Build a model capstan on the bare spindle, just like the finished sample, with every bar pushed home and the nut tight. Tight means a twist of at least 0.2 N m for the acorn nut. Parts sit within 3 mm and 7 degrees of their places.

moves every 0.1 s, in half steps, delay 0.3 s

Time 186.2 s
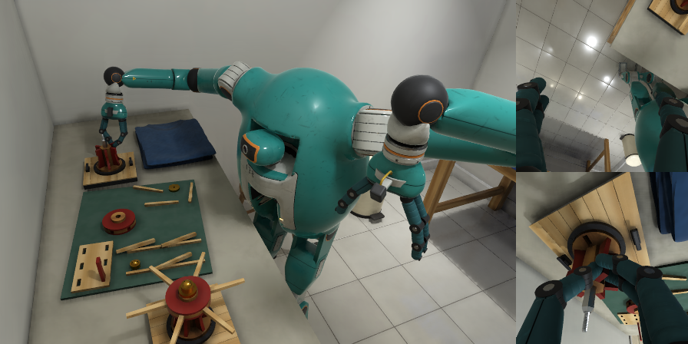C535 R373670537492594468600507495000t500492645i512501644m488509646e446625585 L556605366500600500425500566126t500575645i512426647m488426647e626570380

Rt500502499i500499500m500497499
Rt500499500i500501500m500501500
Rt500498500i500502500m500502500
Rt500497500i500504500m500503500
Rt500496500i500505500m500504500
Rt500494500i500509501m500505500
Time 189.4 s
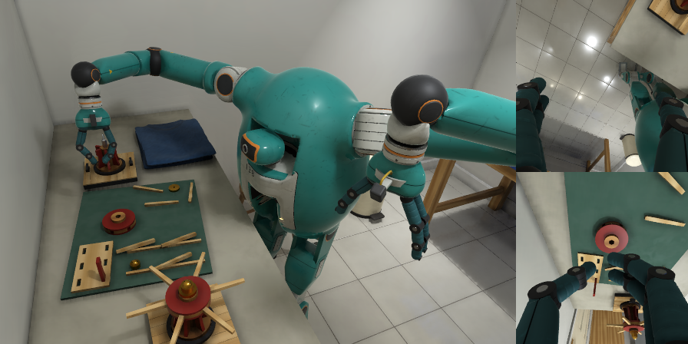C535 R389644470507596471590506543013t500484646i512514646m488515646e415599556 L556605367500600500425500566126t500575645i512426647m488426647e626569380

R528504385498476501500
R527498385498476501500
R525504386498476501500
R525516386497478499500
R523532393497480499500
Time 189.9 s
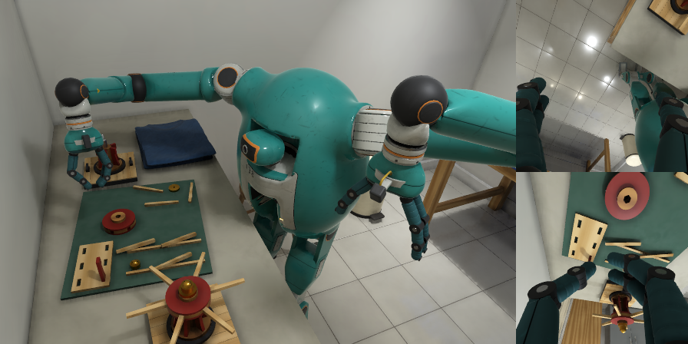C535 R396644439513596474579507562013t500484646i512514646m488515646e405612527 L556605366500600500425500566126t500575645i512426647m488426647e626570380

R521554406496480499500
R518576422496484501500
R512596447498490501500
R505596471498494501500
R501558491
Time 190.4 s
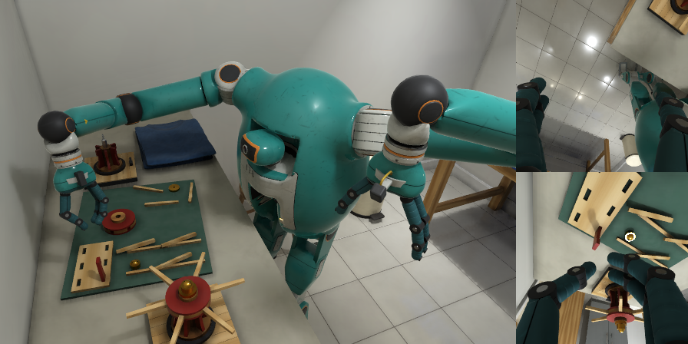C535 R403654411519595476564507577013t500484646i512514646m488515646e406617498 L556605366500600500425500566126t500575645i512426647m488426647e626569380

R500516500
hold
hold
hold
hold
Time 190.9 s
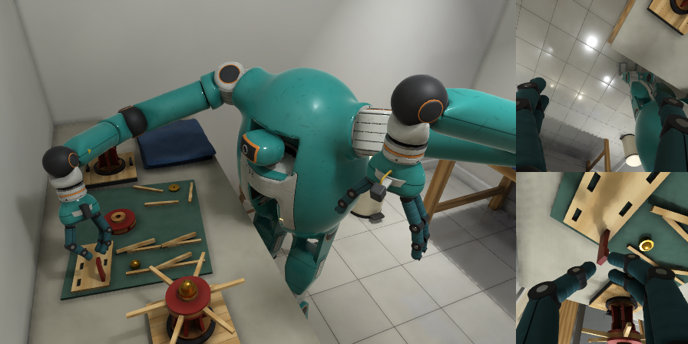C535 R404669405520595476561508579013t500484646i512514646m488515646e410624491 L556605367500600500425500566126t500575645i512426647m488426647e626570380

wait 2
R501514502498500501500
R499530503498498501500
R498532501
R500526500
R502516499
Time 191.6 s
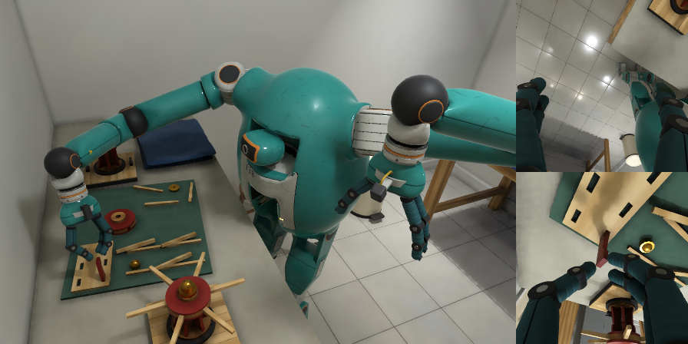C535 R404671405520595475561508579013t500484646i512514646m488515646e410625492 L556605366500600500425500566126t500575645i512426647m488426647e626569380

hold
R500500500
hold
Rt500505500i500496500m500496500
Ri500495500
Rt500506500m500495500
Rt500506500i500495500m500495500
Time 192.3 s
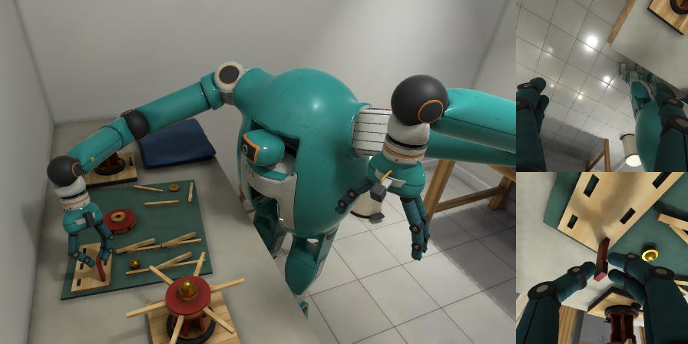C535 R404676405520595475560508579013t500484646i512514646m488515646e411627492 L556605366500600500425500566126t500575645i512426647m488426647e626570380

Rt500506500i500495500m500495500
Rt500501500i500495500m500499500
Rt500503498i500499499m500497499
Rt500508496i500497498m500493497
Rt500513494i500494497m500490496
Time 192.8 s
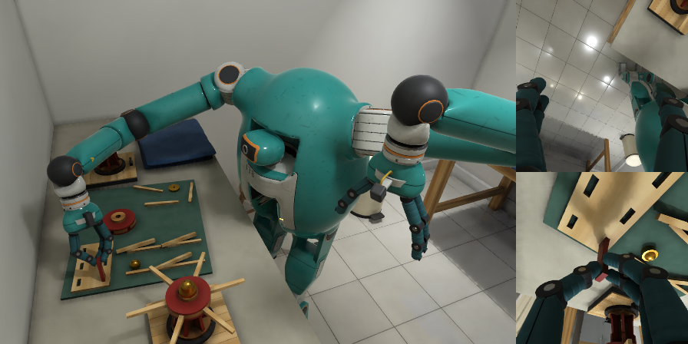C535 R404676405520595475560508579001t500491646i512508647m488510647e411627492 L556605366500600500425500566126t500575645i512426647m488426647e626570380

Rt500513494i500493497m500489495
Ri500494497m500488494
R500498500m500487495
R500488500
R500470500m500487495
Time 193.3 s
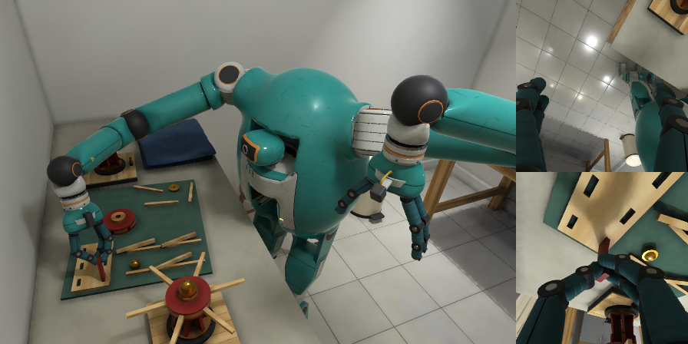C535 R404676405520595475560508579000t500494645i512503645m488511647e411627492 L556605366500600500425500566126t500575645i512426647m488426647e626570380

R500432500
R498398501e489458493
R496382508e488450496
R496384518e486448503
R490390539500498500500
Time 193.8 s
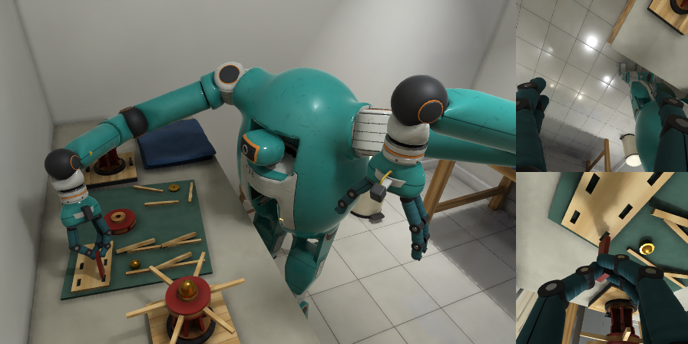C535 R404668406520595475560508579000t500494645i512502644m488510647e409624492 L556605366500600500425500566126t500575645i512426647m488426647e626570380

R483404561
R473426583502498499500
R470450599e485458585
R468472610501496497500
R465488613
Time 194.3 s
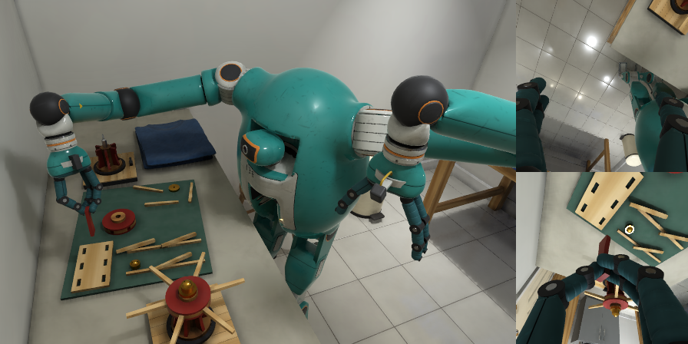C535 R402638414519595475560509580000t500494645i512502644m488510647e405610497 L556605366500600500425500566126t500575645i512426647m488426647e626570380

R465498613501496497500
R465498613502496499500t500510495m500486494
R467500615502496499500
R467502615
R465500613501498497500
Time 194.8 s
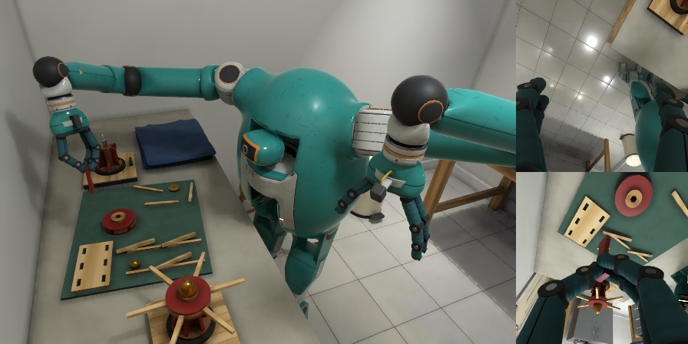C535 R392630443521595476558508581000t500494645i512502644m488510647e403603523 L556605366500600500425500566126t500575645i512426647m488426647e626570380

R465500613501496497500
R465500613502496499500
R465500615
R467500615502498499500
R467500613502496499500
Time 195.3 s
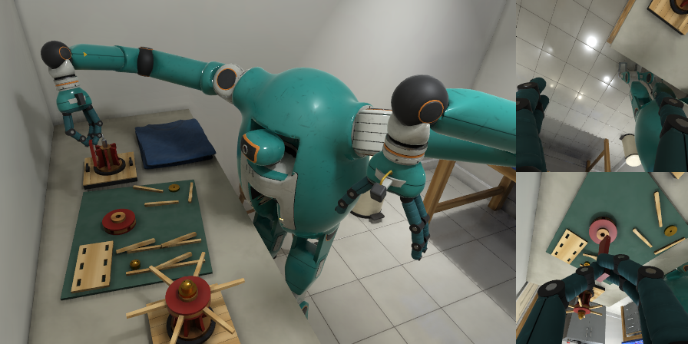C535 R383630475523594477556507583000t500494645i512502644m488510647e411595548 L556605366500600500425500566126t500575645i512426647m488426647e626570380

R465500613501496497500
R465502613
R467504613502496499500
R466510611
R469536601
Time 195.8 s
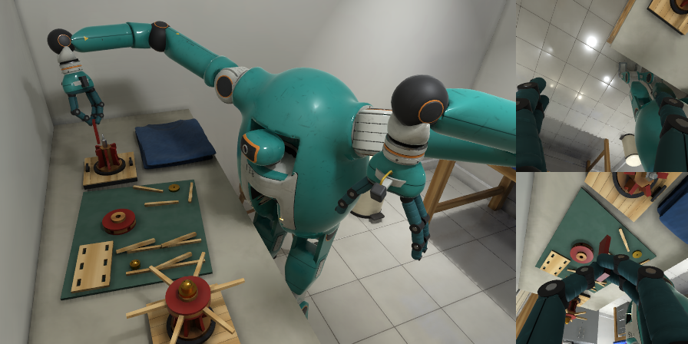C535 R373630507525594478554506584000t500494645i512502644m488510647e422577560 L556605366500600500425500566126t500575645i512426647m488426647e626570380

R473564587502498499500
R483592556
R492612526
R499618509t500509496m500485493
R500612500
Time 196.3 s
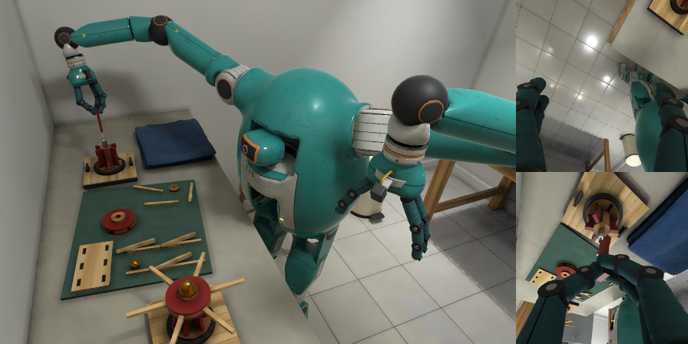C535 R364638536526594479552505585000t500494645i512502644m488510647e422576561 L556605366500600500425500566126t500575645i512426647m488426647e626570380

R499570498
hold
hold
hold
R504506492496502501500
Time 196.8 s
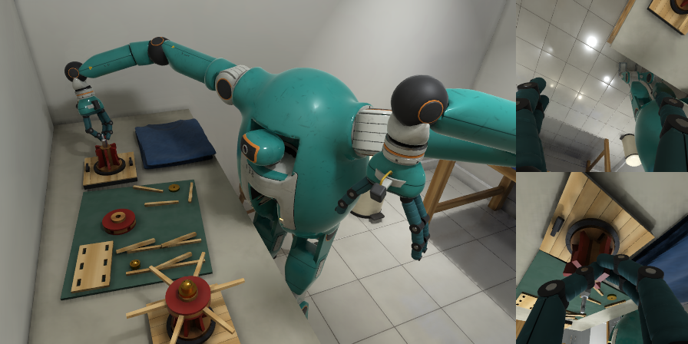C535 R363665539526594479551504586000t500494645i512502644m488510647e420593563 L556605367500600500425500566126t500575645i512426647m488426647e626570380

R506512485495504504500
hold
R501502497
hold
R500500500
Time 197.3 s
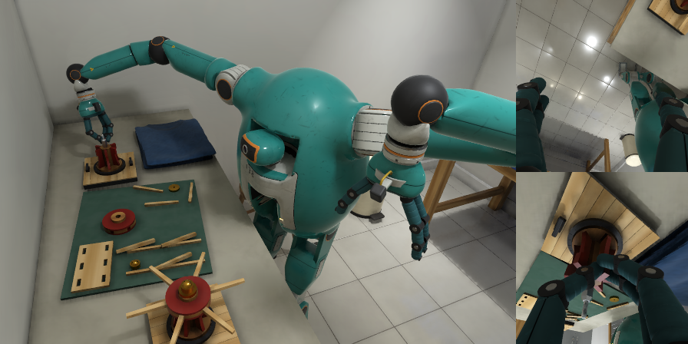C535 R364667537524594477553507585000t500494645i512502644m488510647e420591564 L556605366500600500425500566126t500575645i512426647m488426647e626570380

R500500500
R500502500
R498506501
R497510499
R499512498
hold
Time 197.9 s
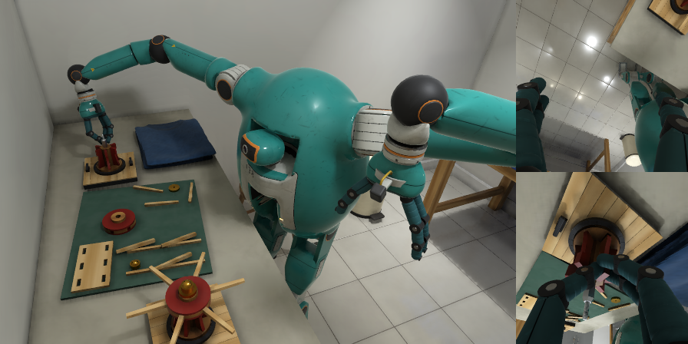C535 R364667537524594477553507585000t500494645i512502644m488510647e421591564 L556605366500600500425500566126t500575645i512426647m488426647e626570380

R500502500
hold
hold
R500504500
R500510500
hold
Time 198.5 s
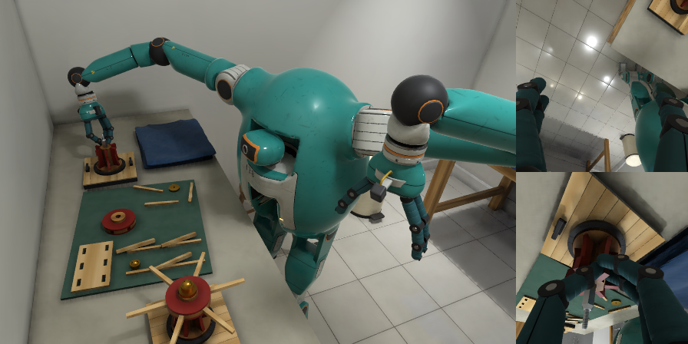C535 R364669537524594477553507585000t500494645i512502644m488510647e420593564 L556605366500600500425500566126t500575645i512426647m488426647e626570380

hold
hold
Rt500504498i500498499m500492497
Rt500499500i500499500m500499500
Rt500498500i500502500m500502500
Rt500498500i500503500m500503500
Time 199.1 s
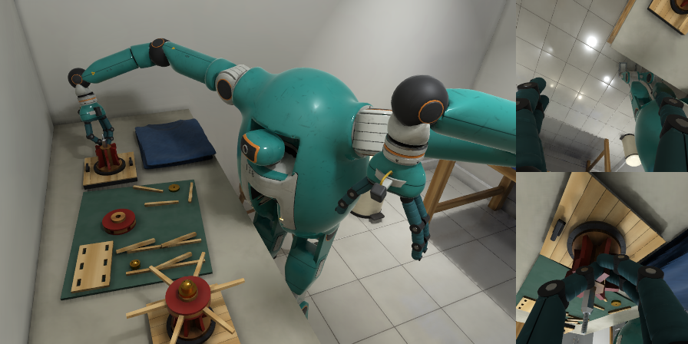C535 R364670537524594477553507585000t500494645i512502644m488510647e420594564 L556605366500600500425500566126t500575645i512426647m488426647e626570380

Rt500497500i500505500m500504500
Rt500494500i500506501m500504500
Ri500507502
Ri500506502m500500499
hold
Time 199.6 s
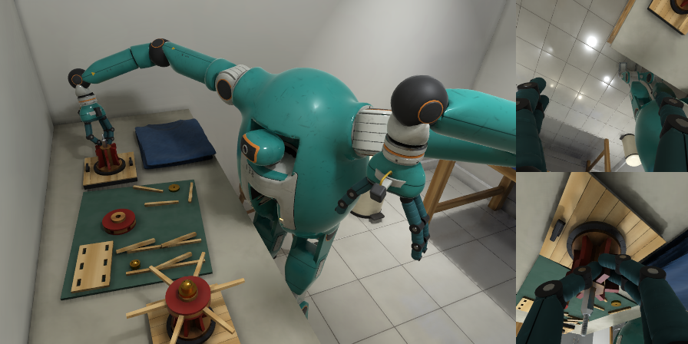C535 R364670537524594477553507585001t500491645i512505644m488513647e420594564 L556605366500600500425500566126t500575645i512426647m488426647e626570380

Ri500503501m500498500
R500488500
R500464500
R500460500
R500480500
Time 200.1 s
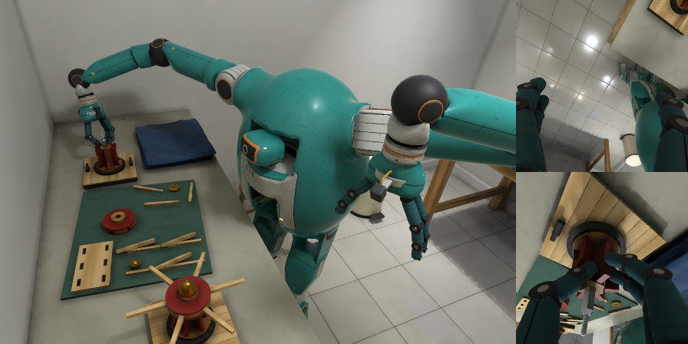C535 R364670537524594477553507585010t500486645i512512646m488514646e420594564 L556605366500600500425500566126t500575645i512426647m488426647e626570380

hold
hold
hold
R506450492498496501500t500491500i500509500m500508500
R512408475499492504500t500483500i500517500m500517500
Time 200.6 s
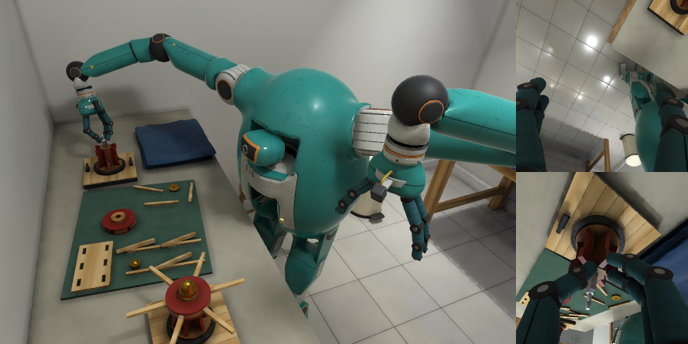C535 R364664537524594477553507585010t500486645i512513646m488514647e421589563 L556605366500600500425500566126t500575645i512426647m488426647e626570380

R527420438501480510500t500476500i500525500m500524500
R544462405503470514500t500473500i500528500m500528500e518418471
R547488391503466516500t500472500i500529500m500529500e514446480
R546496393503466516500t500472500i500529500m500529500
R544500405502468512500t500479500i500523500m500523499
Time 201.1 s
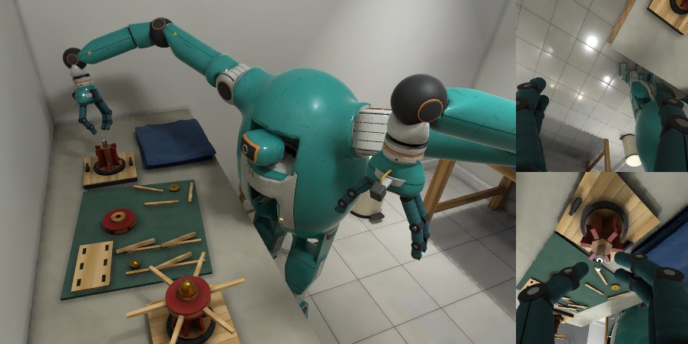C535 R367651530522595479546509588038t500471646i512526647m488527647e423574560 L556605367500600500425500566126t500575645i512426647m488426647e626569380

R539498417501472510500e485550518
R534500425503476509500t500493499i500506499e472602531
R529498429503476509500e465616516
R529500429503478508500
R530500426503478509500t500499500
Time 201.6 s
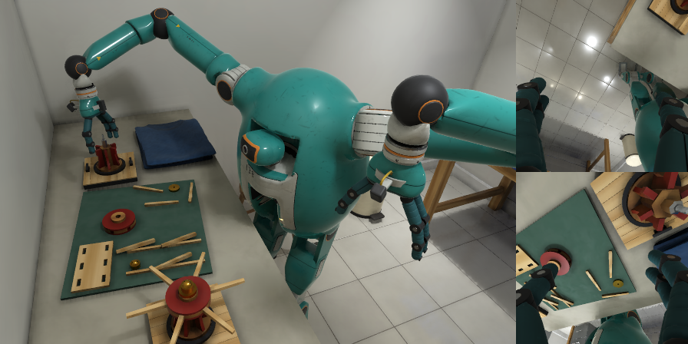C535 R379649503514598488515510598111t500436646i512564647m488564647e424571559 L556605366500600500425500566126t500575645i512426647m488426647e626570380

R538506413506472511500
R544514400508466510500
R545532396508464510500t500501500
R542552401507468508500
R534576421504474507500
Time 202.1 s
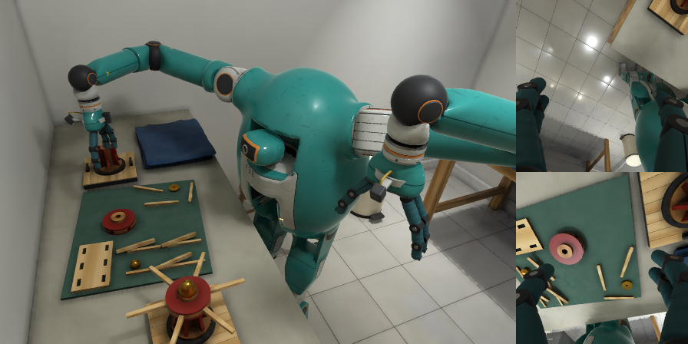C535 R388649483507600494491506599117t500432645i512566646m488566647e414597554 L556605366500600500425500566126t500575645i512426647m488426647e626569380

R526598445504482505500
R516612467501490504500
R507612485501494502500
R502574495
R502526499
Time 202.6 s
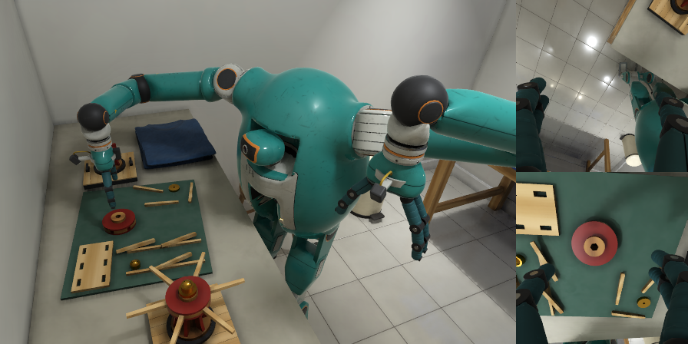C535 R398667459500600502464498593116t500433645i512566646m488566647e407616532 L556605366500600500425500566126t500575645i512426647m488426647e626569380

hold
hold
R498516501
R498534501498502501500
R498538501
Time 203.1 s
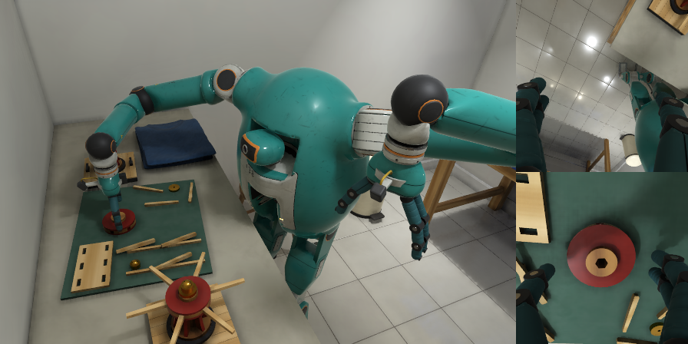C535 R399682457499600503462497592116t500433645i512566646m488566647e408624530 L556605366500600500425500566126t500575645i512426647m488426647e626569380

R500530500
R500516500
hold
hold
R500500500t500504500i500495500m500496500
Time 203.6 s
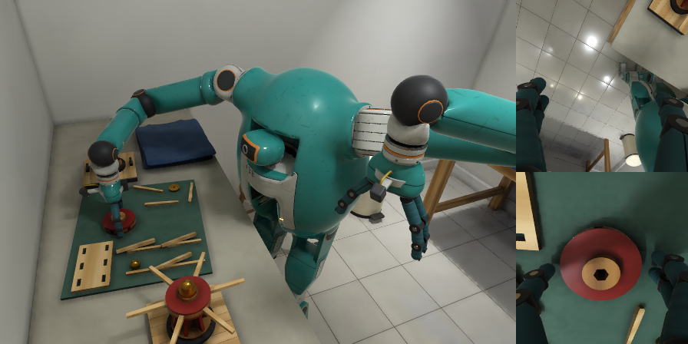C535 R399690457499600502463498593116t500433645i512566646m488566647e409627530 L556605366500600500425500566126t500575645i512426647m488426647e626569380

Rt500512500i500488500m500488500
Ri500488500m500488500
Rt500509500i500488500m500488500
Rt500505500i500495500m500495500
Rt500493500i500499500m500499500
Rt500502502i500494501m500494501
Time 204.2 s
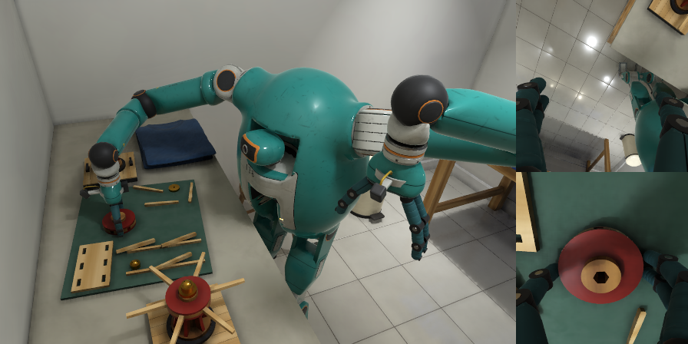C535 R399690457499600502463498593095t500443645i512555646m488555647e409627530 L556605366500600500425500566126t500575645i512426647m488426647e626569380

Rt500512502i500487501m500487501
Rt500522501i500482500m500482500
hold
Rt500524498i500480498m500479498
Ri500480498
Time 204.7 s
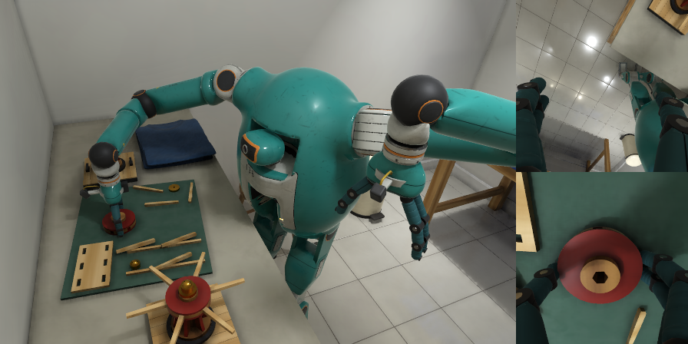C535 R399690457499600502463498593089t500444647i512550647m488550647e409627530 L556605366500600500425500566126t500575645i512426647m488426647e626569380

hold
R500498500t500521500i500483499m500483499
R500488500t500518501i500486500m500486500
R500470500t500515501i500489500m500489500
R500436500t500512501i500491500m500491500
R498404501t500511501i500492500m500492500
R496390508t500510501
R494390515500502500500i500493500m500493500e492454509
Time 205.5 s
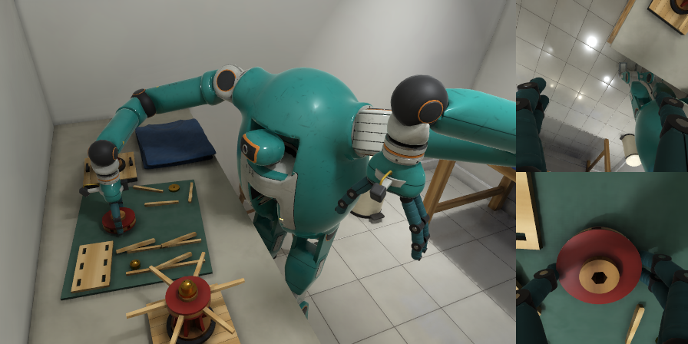C535 R399687457499600502463498593089t500443645i512549647m488549647e409626530 L556605366500600500425500566126t500575645i512426647m488426647e626569380

R489398529500508500500t500510501
R480408547502512499500e501432540
R471426569501514497500t500511501i500492500m500492500e510418560
R465444584499518498500t500512501i500491500m500491500e524422576
R462466593500520500500t500513501e533430579
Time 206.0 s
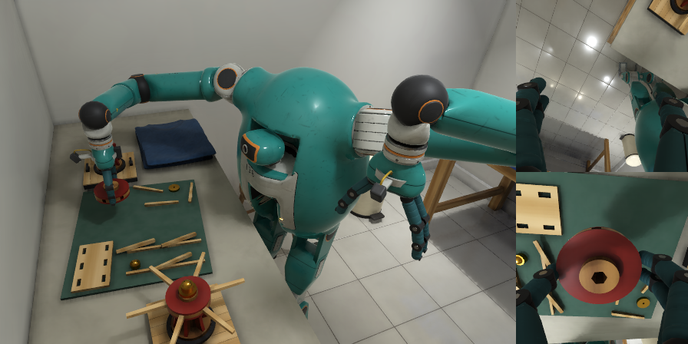C535 R397659461498600501465498594090t500442646i512549647m488550647e406613533 L556605366500600500425500566126t500575645i512426647m488426647e626569380

R459480598500522500500
R458494601501522497500
R456494601500522500500
R458500601500522500500e556392527
R458500601500522500500e550406510
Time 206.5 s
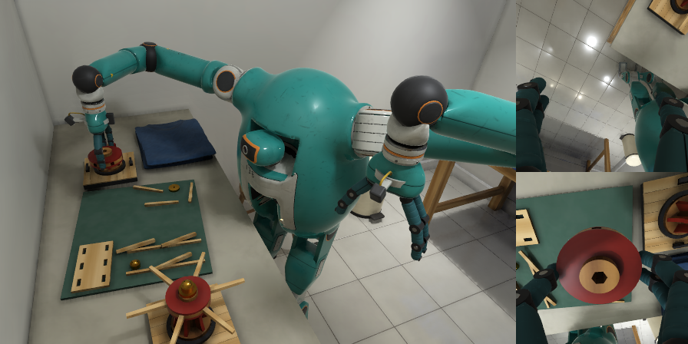C535 R388647484500600502482498598090t500443646i512549647m488550647e414592553 L556606366500600500425500566126t500575645i512426647m488426647e626570380

R456500601500524500500
R458508601502524499500
R459514598502522499500
R463520589500520500500
R477516556
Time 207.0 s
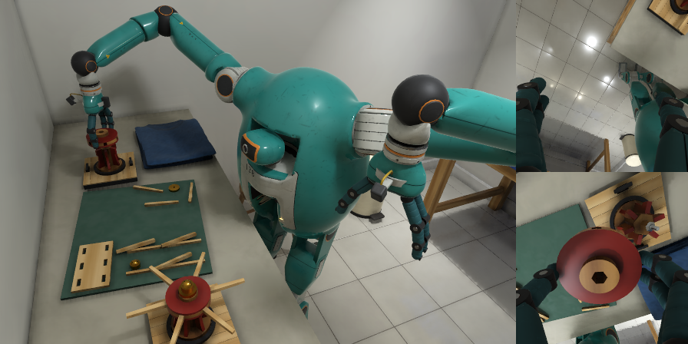C535 R376646512501600501504499600090t500443646i512549647m488550647e427565560 L556605366500600500425500566126t500575645i512426647m488426647e626569380

hold
hold
hold
hold
hold
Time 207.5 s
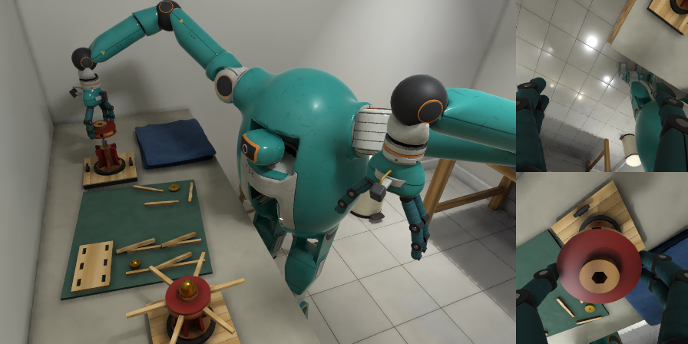C535 R368649530501600501518499598090t500443646i512549647m488550647e430563560 L556605367500600500425500566126t500575645i512426647m488426647e626569380

R499504503501502502500
R499510503503504503500
R499520503
R500530500
R500528500
